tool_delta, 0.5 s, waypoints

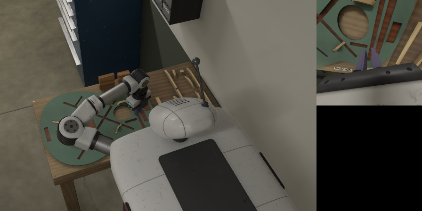R 3 1348 1022, -1 100 0, 68 0 73, 14. Base. Camera 1404, 6 78 62, 100 -7 0

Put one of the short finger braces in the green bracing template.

R392658499499500526499 B500500500
